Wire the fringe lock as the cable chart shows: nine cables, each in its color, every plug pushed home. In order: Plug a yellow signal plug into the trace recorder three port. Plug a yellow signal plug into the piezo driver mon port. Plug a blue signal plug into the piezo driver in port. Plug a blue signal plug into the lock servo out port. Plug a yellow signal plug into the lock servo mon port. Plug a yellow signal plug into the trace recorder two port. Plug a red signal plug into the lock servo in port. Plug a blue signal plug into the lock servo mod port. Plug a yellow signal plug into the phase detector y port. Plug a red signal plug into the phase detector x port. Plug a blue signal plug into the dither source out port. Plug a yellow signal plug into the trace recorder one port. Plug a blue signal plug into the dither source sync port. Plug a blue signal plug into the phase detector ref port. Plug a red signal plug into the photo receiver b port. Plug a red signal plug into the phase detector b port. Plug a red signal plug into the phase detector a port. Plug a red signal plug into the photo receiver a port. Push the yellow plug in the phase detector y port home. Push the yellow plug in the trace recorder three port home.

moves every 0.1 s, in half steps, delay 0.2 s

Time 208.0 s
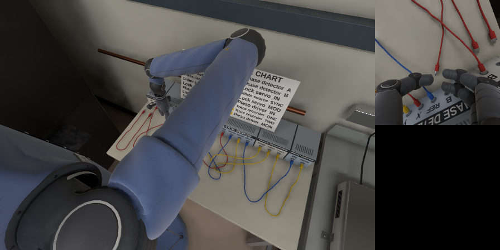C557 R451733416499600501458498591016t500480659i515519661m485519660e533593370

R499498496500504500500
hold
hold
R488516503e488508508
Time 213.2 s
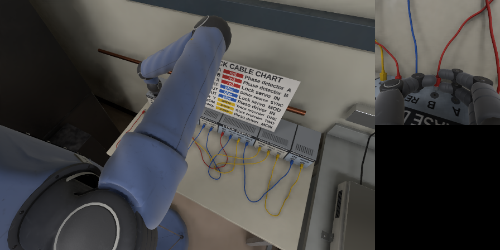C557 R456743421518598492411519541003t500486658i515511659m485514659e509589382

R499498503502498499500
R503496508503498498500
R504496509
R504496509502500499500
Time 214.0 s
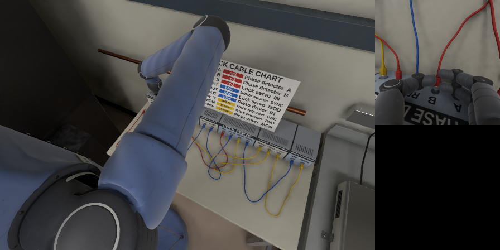C557 R457743423519598493411520540003t500486658i515511659m485513659e509589382

R507496522
hold
hold
R500496507t500516490m500487493
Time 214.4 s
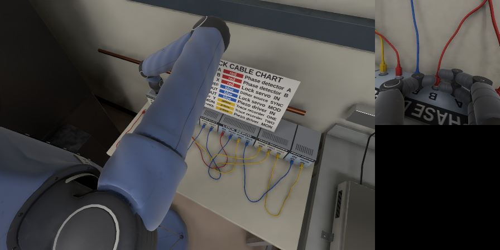C557 R458743425519598493410520540003t500486659i515510659m485512660e509589382

R497496502t500511493i500493496m500491495
Rt500502497i500501498m500500498
R497492502t500495500i500508500m500506500
R493482500t500494501i500509501m500507501
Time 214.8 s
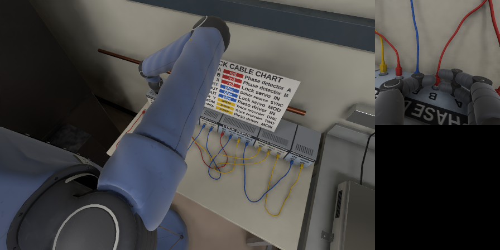C557 R458743425519598494411520540003t500485659i515510659m485512660e509589382

R488472496t500494501m500507501
R476460492t500497500i500503501
R459454489500500500500m500502500e487472506
R435464503502496506500t500501500m500499500e477482508
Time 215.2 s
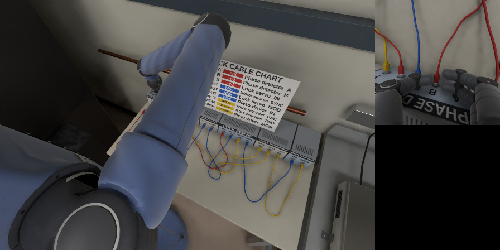C557 R457739425519598494411520540016t500480659i515519660m485519660e509587382

R418482521502490511500e469502511
R409496532503486515500e469516511
R406498539504486517500e467516512
R413500539504486517500e469516511
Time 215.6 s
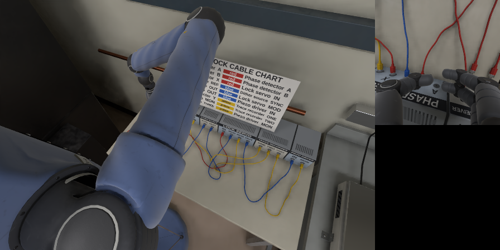C557 R442733427514599496408514536016t500480659i515519660m485519660e504583384

R423500537504488517500e477520508
R438500527504490514500e484518506
R457500519504494509500
R477500508
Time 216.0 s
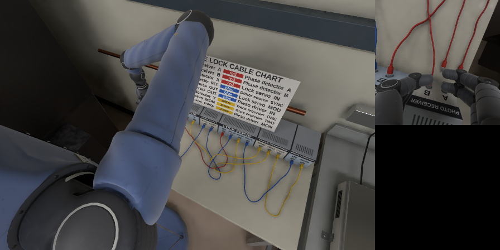C557 R424733436502600499404503527016t500480659i515519660m485519660e497586386

hold
hold
hold
R498510489501510502500
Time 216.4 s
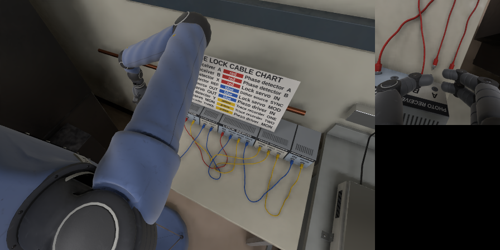C557 R420733438500600500403500525016t500480659i515519660m485519660e495587386

R497520481501520502500
R499526477500526500500
R499526477500524500500
R496534476500514500500
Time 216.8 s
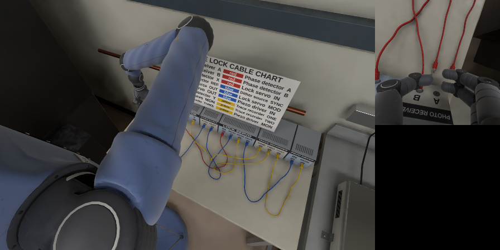C557 R420736435499600501406499534016t500480659i515519660m485519660e497590386

R494540477e504550495
R497542485e509562492
R498538494e503556493
R499530498e499532496
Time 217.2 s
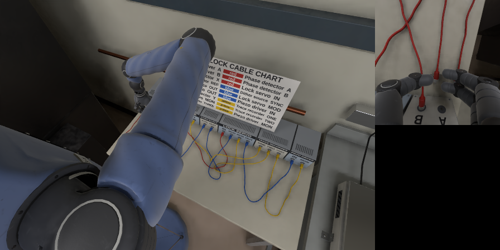C557 R420745431499600500410499543016t500480659i515519660m485519660e499599385

R496520498
R498512497t500499500
R499506498
hold
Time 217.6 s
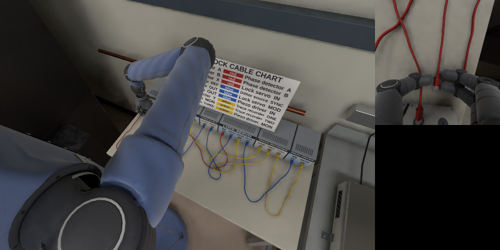C557 R420751431499600500409499542015t500481659i515519660m485519660e499606384

hold
Rt500504500i500496500m500496500
R498502497t500505500i500495500m500495500
Ri500495500m500495500
Rt500500501i500495500m500498500
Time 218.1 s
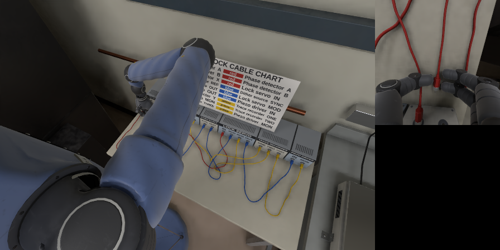C557 R420751431499600500409499542014t500481658i515518660m485518660e499607384

Rt500498500i500495500m500501500
Ri500495500m500501500
Ri500495500
R499502498i500495500
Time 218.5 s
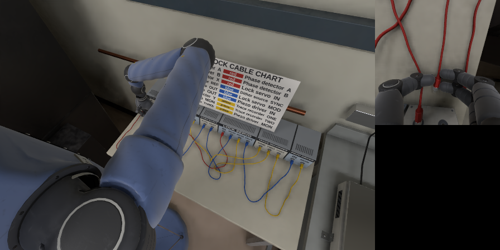C557 R420751431499600500409499542008t500483659i515513660m485515660e499607384

Rt500503499i500498499m500498499
Rt500509496i500494496m500493497
Rt500515492i500490493m500488494
Rt500516491i500488492m500487493
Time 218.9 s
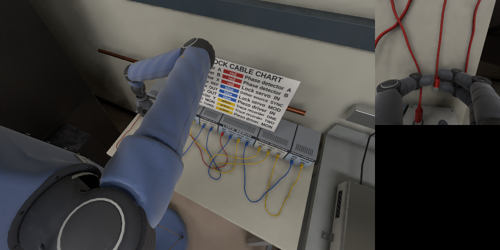C557 R420751431499600500409499542008t500482658i515509660m485515660e499607384

Ri500488493
hold
R499496498t500514493
R499488498i500487493m500487494
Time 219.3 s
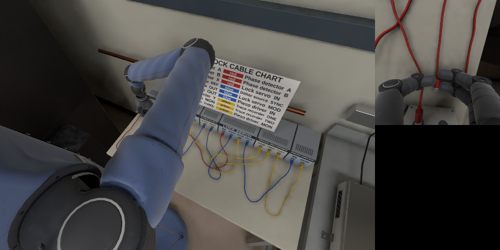C557 R420751431499600500409499542003t500485657i515509659m485514659e499607384

R499474496t500512494i500488494m500488495
R502458492t500509495i500490495m500490495
R513438487t500510495m500490495
R525426481499500498500i500489494m500489494e531446496
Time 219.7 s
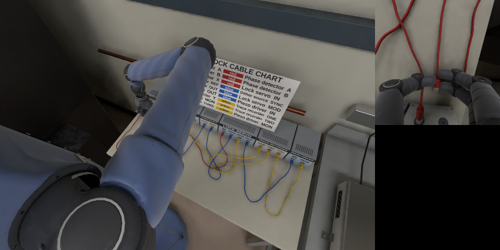C557 R420749430499600500410499543003t500486657i515510660m485514660e500606384

R543438474494500487500
R555462471489498476500t500512493i500488493m500488494
R564494474486498476500t500515492i500487493m500488494
R569514480488496479500t500515490i500487492m500487493
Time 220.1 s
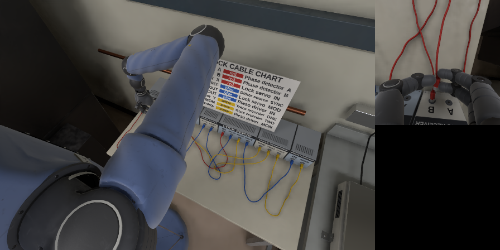C557 R426736426503600500409503542003t500485658i515509660m485513659e505595383

R563530497493498486500t500514492i500488493m500488494
R551536512t500515491i500487493m500487494e499514498
R533530517i500488493e499514498
R517520515t500512493i500489494m500489495
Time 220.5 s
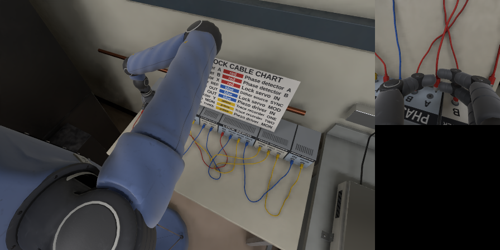C557 R440738423516598493410518540002t500486658i515508660m485513660e503594384

R504510509t500514491i500488493m500488493
Rt500512493i500490494m500490495
hold
hold
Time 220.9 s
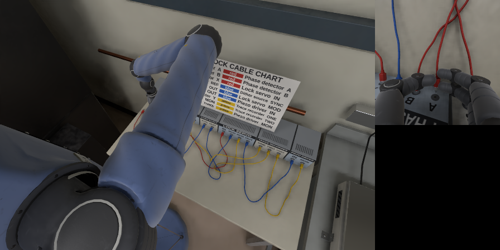C557 R445743426517598492410519540002t500485659i515508660m485512660e503596384

hold
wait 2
R500498500
R501496504503500498500
R503494508505502497500
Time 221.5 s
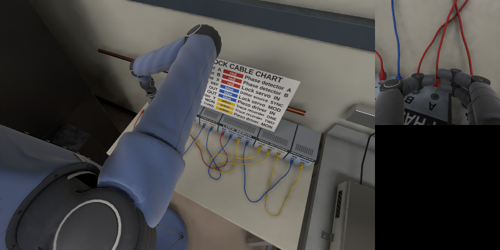C557 R445743426517598492410519540002t500485659i515508660m485512660e503596384

R504494509
R504496509502500499500
R503496512
R504496514
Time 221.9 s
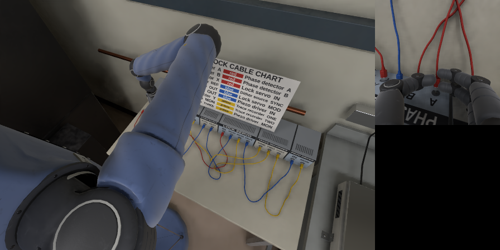C557 R447742428519598494411519541002t500486659i515508660m485512660e503595384

R508496519t500513492i500489494m500489494
R510496522t500515491i500487493m500487493
Rt500516490i500486492m500486492
Rt500517489
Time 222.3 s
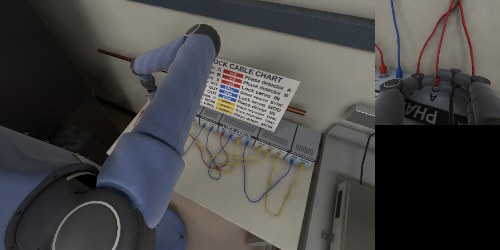C557 R448742431519598494411519541002t500485659i515508660m485512660e502596384

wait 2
R503498508m500487492
R501498502t500510493i500493495m500493495
R500496500t500500498i500504498m500501498
R499494503t500495500i500510499m500506499
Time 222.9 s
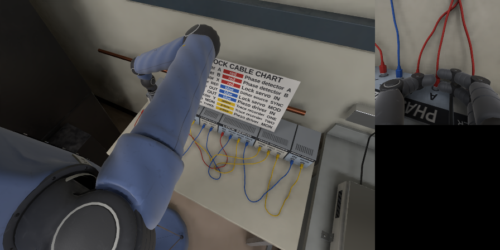C557 R447742431519598494411519541002t500485659i515508660m485512661e502596384

R498484501t500494500i500510500m500507500
R489472495t500494501i500508501m500507501
R476460492t500498500i500503501
R457456493501500502500
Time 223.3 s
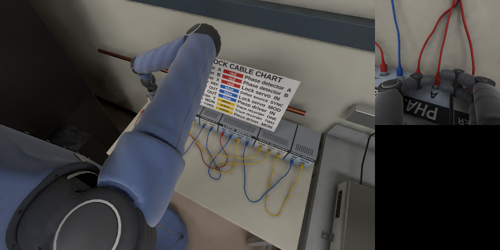C557 R448741431519598495411519541011t500482659i515516659m485516660e503595384

R431466505502500506500m500499500
R412480520502498511500e460502512
R407490531503498515500e460510512
R409494537504498517500e468514507
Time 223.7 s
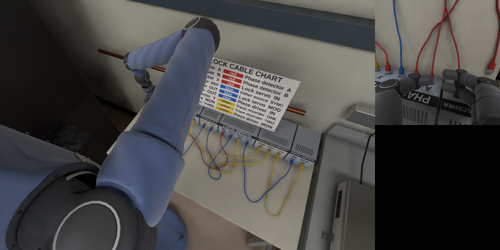C557 R439733431517599496410517541017t500480659i515519660m485520660e501591385

R418496536504498517500
R425500531506498516500
R442502524506498513500
R458502513504500509500
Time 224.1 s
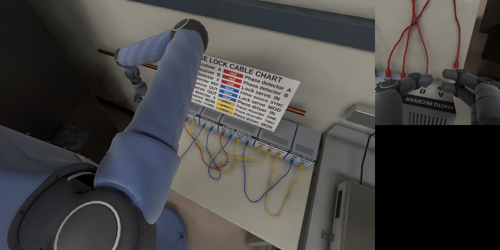C557 R420732438506600498408506540016t500480659i515519660m485519660e492593387

R477500506
hold
R500498500
hold
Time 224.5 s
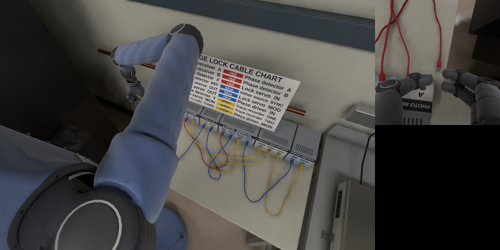C557 R410733442499600500408499540016t500480659i515519660m485519660e489597387

hold
hold
R490520485
R482542473500498500500
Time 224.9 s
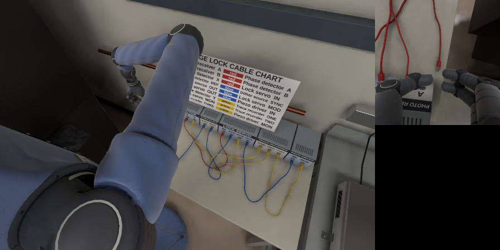C557 R410733443499600500408499540016t500480659i515519660m485519660e489597387

R482552473e483536499
R488548482e489534498
R492544488e498550494
R496540493e505560489
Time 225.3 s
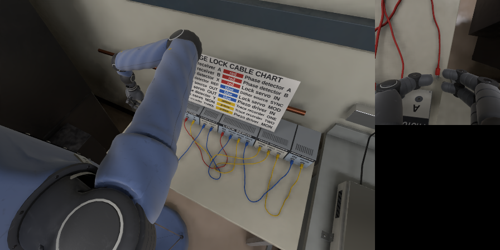C557 R408740439499600500408499539016t500480659i515519660m485519660e488602387

R499528498e503544491
R499520498
R498512497
R497506499
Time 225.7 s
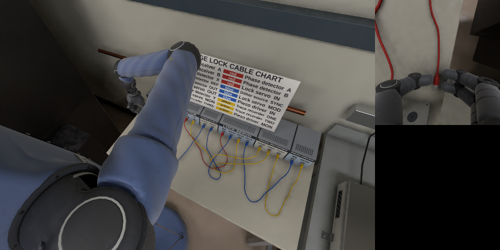C557 R407749438499600500408499539016t500480659i515519660m485519660e487612386

hold
R499502498t500504500i500496500m500496500
Rt500505500i500495500m500495500
hold
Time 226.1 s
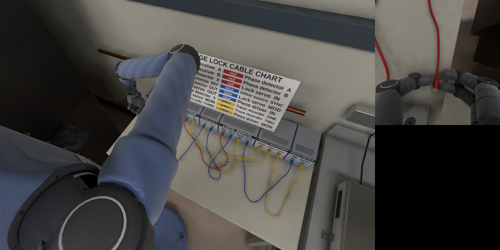C557 R406751438499600500408499539016t500480658i515518660m485518660e487613386

R500502500t500500501i500495500m500499500
Rt500498500i500495500m500501500
hold
Ri500495500
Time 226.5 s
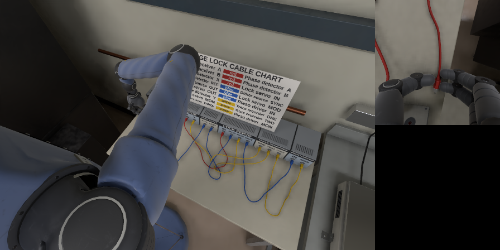C557 R406751438499600500408499539008t500484658i515514660m485515660e487613386

hold
Ri500496501
Ri500496501
Ri500495501
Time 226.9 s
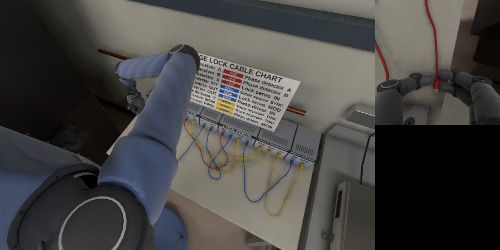C557 R406751438499600500408499539008t500482658i515509660m485515659e487613386

Ri500495500
Rt500504499i500498499m500498499
Rt500511496i500494496m500493497
Rt500516492i500490493m500488494
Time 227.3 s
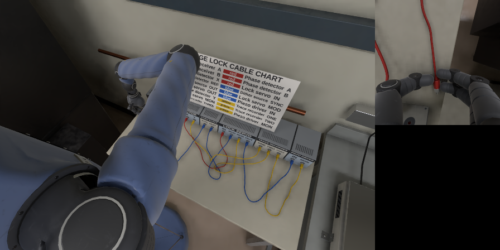C557 R406751438499600500408499539007t500481658i515506660m485516660e487613386

Rt500516491i500488493m500487494
hold
hold
Rt500513493m500487494
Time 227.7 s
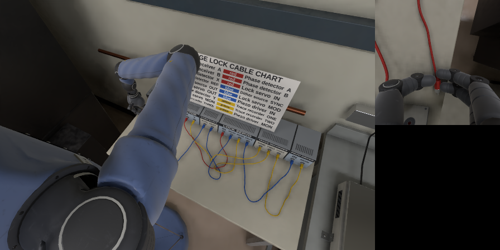C557 R406751438499600500408499539002t500485657i515506659m485516659e487614386

Ri500488493
R502496499
R502490499
R504476499i500488493
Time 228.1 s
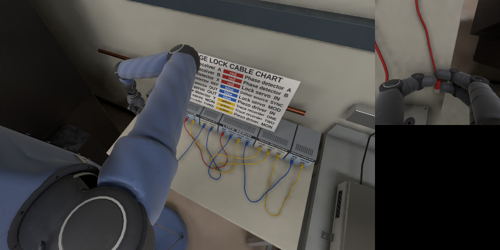C557 R406751438499600500408499539001t500486656i515506659m485516659e487613386

R507460500t500509495i500490495m500490496
R518456502498502494500
R532464505494502487500
R539480508491502482500t500512494i500489494m500489495
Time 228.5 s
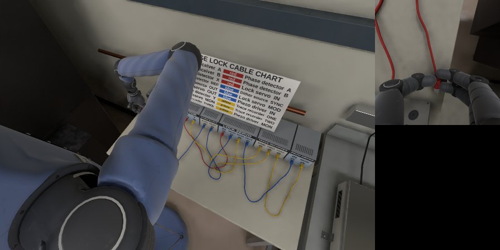C557 R407747438499600501408499539001t500486657i515506660m485514659e489610386

R540494509490502478500t500513493i500488493m500488494
R532502508492502481500t500515492i500486492m500486493
R523504506496500486500t500515491i500486491
R513502501497500492500t500512493i500488493m500488494
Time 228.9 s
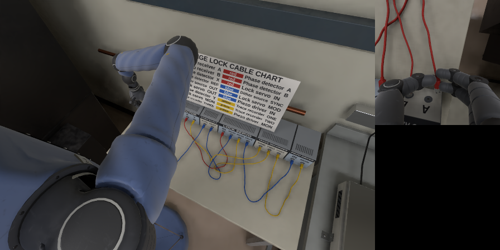C557 R416742440511599495409512540001t500486658i515505661m485514660e483606388

Rt500511494i500490494m500490495
R502498499
hold
hold
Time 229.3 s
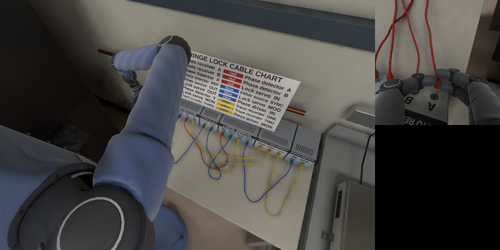C557 R419743440517598492410518540001t500486658i515505661m485514660e479606388

hold
R502496499505504497500
R504496499508506494500
R505496504507506496500
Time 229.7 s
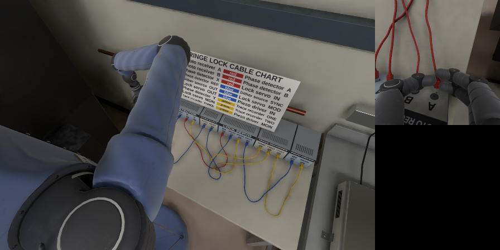C557 R419743441517598493410519540001t500486658i515505661m485514660e479606388

R504496507
R506498508500500500500
R506498513
R509496518t500513493i500488493m500489495
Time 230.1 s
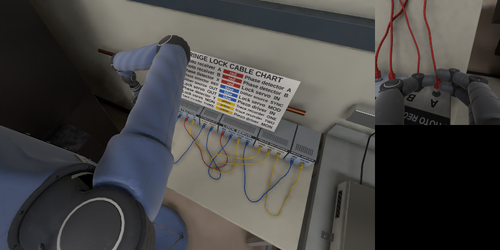C557 R421743442519598496412519544001t500486658i515505661m485514660e478606388

R512496521t500514492i500487492m500488494
R509498518t500516491i500486491m500486493
hold
Rt500516490
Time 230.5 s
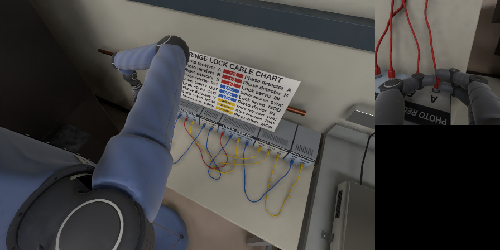C557 R421743444519598495412519544001t500486658i515505661m485513660e478606388

R509500513i500485491
hold
R507500507t500512493i500491493m500491495
R503500501t500503497i500503497m500499498
Rt500495500i500511499m500505500
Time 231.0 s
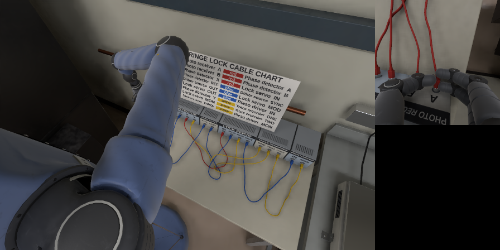C557 R421743444519598496412519544000t500486658i515505661m485512660e478606388

R503496501t500494501i500512499m500506500
R498484497t500494502i500511500m500506501
R492472488i500506500
R496458472t500499500i500502500m500501500
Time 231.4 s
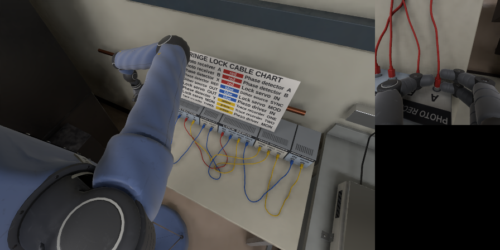C557 R422743445519598496412519544012t500481658i515516660m485517660e478606388

R506450455i500499500m500499500
R537462439501500504500e580470487
R569480434502500511500e620478475
R593490441504500514500e646488460
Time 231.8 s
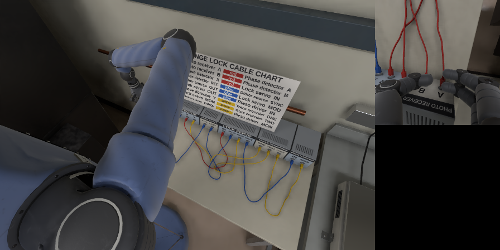C557 R422734438519598496412519544017t500480659i515519660m485519660e484601388

R600498448503498515500e649496449
R603500448503498515500e645498439
R603504446504500517500e647502428
R600504445504500517500e643504419
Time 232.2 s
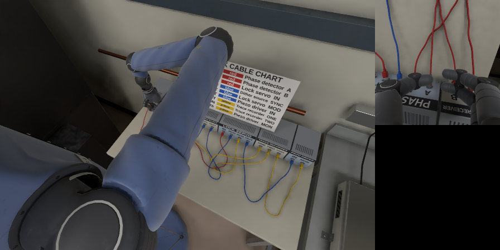C557 R442733426510600500410509543016t500480659i515519660m485519660e512597381

R601502447504500517500e637502411
R600496452504498517500
R598500456504498517500
R591500460503500515500
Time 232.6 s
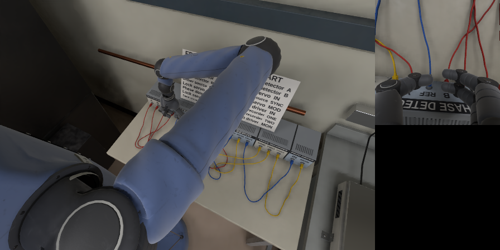C557 R464733414498600504410496543016t500480659i515519660m485519660e543596363

R581502463503500512500e584500413
R560500472504500509500
R541498482502500506500
R519498489
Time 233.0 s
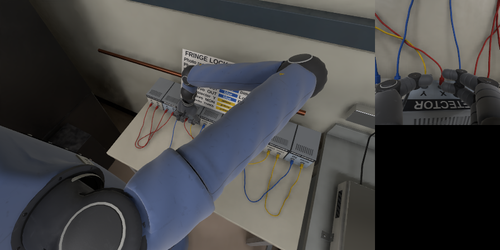C557 R483734406488599507410486542016t500480659i515519660m485518660e565596343

hold
R497498499500500500500
hold
R499500498
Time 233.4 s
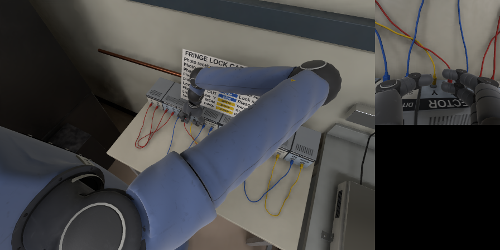C557 R487734404485599507411484542016t500480659i515519660m485518660e571596336

R501514502
R503530508
R502534511
R502530511
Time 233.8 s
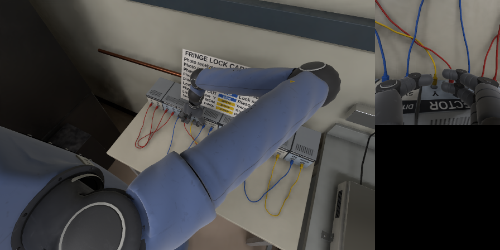C557 R488736405485599507411483542016t500480659i515519660m485518660e571597336

R502522506
R502514503
R501506502
hold
